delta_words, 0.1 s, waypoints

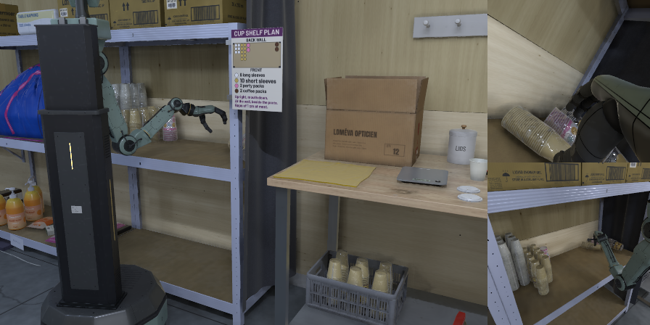R -151 346 2364, 49 82 28, 83 -54 15, 74, tips 13 8 148, 27 103 150, 6 100 150, -16 98 145. Base. Camera 1326, 0 23 97, 100 1 0

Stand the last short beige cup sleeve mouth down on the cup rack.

R right 41 down 25 near 4 tipaway 3 cw 9 tipleft 3 close 1t500499500i500501500m500500500r500501500 B501500501
